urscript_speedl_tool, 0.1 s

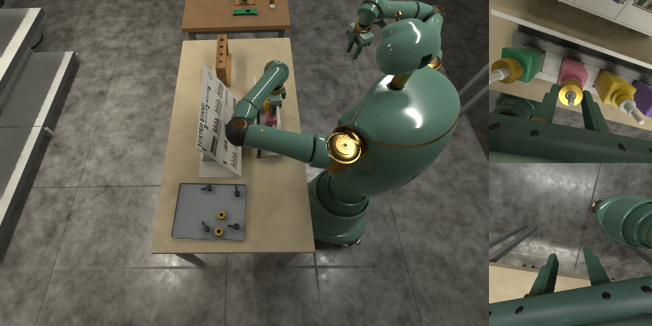R 463 848 982, 0 100 0, 41 0 -91, 40. L 93 907 721, 0 100 0, -8 0 100, 35. Base. Camera 1071, -3 89 45, 100 3 0

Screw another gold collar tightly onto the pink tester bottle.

speedl(in_tool([0.000, 0.000, 0.000, 0.00, 0.00, 0.00]), a=5) # right
rq_move(163) # right
speedl(in_tool([-0.010, 0.003, 0.021, -0.03, -0.01, 0.00]), a=5) # left
rq_move(185) # left
set_base([0.000, 0.000, 0.00])
